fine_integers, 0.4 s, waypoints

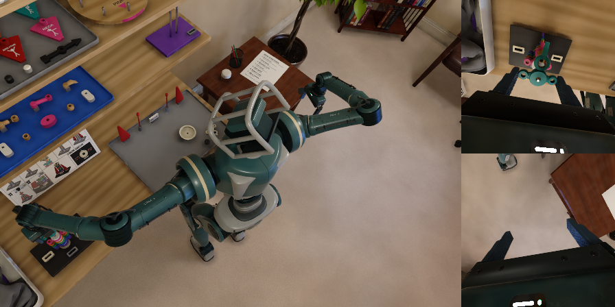R 169 -517 226, 0 0 -100, 98 -17 0, 110. L 196 735 212, -1 0 -100, 25 -97 0, 74. Base. Camera -331 508 1553, 31 -36 -88, -54 -83 15
16895,-51749,22615,24043,20197,33,11000,19645,73472,21241,-31154,-3995,78,7438,0,0,0

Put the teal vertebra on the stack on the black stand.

16905,-51752,22578,24043,20199,34,11000,19663,73492,20884,-31149,-3991,61,6480,-5,28,0
